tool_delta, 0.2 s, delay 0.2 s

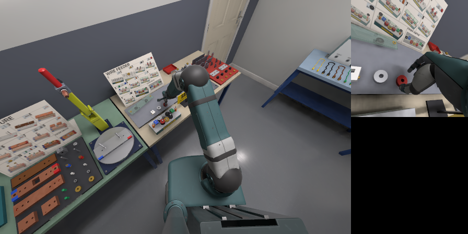R -86 744 629, -10 99 -3, -25 0 97, 26, tips 15 18 124, 15 75 125, 6 44 75. Base. Head -2 57. Camera 804, 0 84 54, 100 0 0

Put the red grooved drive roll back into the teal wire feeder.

R498499525500500500501t500500500i500500500m500500500 B500500500
